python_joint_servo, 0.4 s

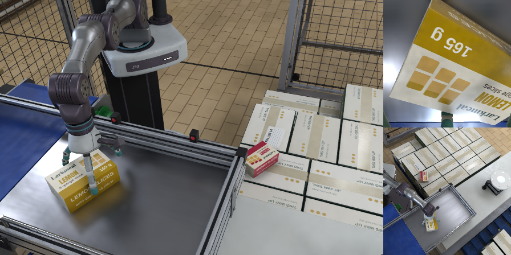R joints 29 69 31 77 41, 523 -253 846, 5 -3 -100, 35 -94 4, 119, tips 0 -74 120, 64 37 120, -64 37 120. Torso joints 554. Camera 1161 -248 1480, -70 28 -66, 41 91 -4
arm.servo_j([0.501, 1.202, 0.548, 1.339, 0.711])
arm.gripper.move(0.119)
arm.move_thumb(0.000, -0.074, 0.120)
arm.move_index(0.064, 0.037, 0.120)
arm.move_middle(-0.064, 0.037, 0.120)
torso.move(0.554)

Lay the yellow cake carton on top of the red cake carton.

arm.servo_j([0.502, 1.200, 0.550, 1.338, 0.710])
arm.gripper.move(0.108)
arm.move_thumb(0.000, -0.061, 0.123)
arm.move_index(0.052, 0.030, 0.123)
arm.move_middle(-0.051, 0.030, 0.123)
